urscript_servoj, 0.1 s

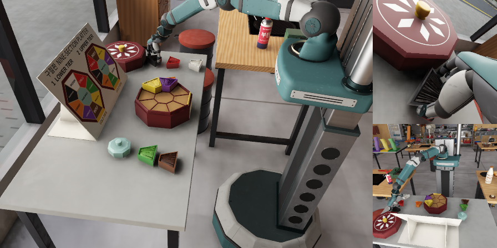R joints 28 85 42 24 11, 717 -330 28, -5 16 -99, 79 -60 -14, 41, tips 15 9 124, 15 85 125, 6 44 74. Torso joints 737. Base. Camera 271 964 793, 15 -73 -67, -97 -23 3
servoj([0.4945, 1.4903, 0.7248, 0.4133, 0.1901])
rq_move(147)
set_thumb([0.015, 0.009, 0.124])
set_index([0.015, 0.085, 0.125])
set_middle([0.006, 0.044, 0.074])
set_torso([0.737])
set_base([0.000, 0.000, 0.0000])

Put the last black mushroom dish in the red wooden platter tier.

servoj([0.4949, 1.4910, 0.7237, 0.4142, 0.1898])
rq_move(193)
set_thumb([0.015, 0.021, 0.124])
set_index([0.016, 0.074, 0.125])
set_middle([0.006, 0.044, 0.071])
set_base([0.000, 0.000, -0.0003])
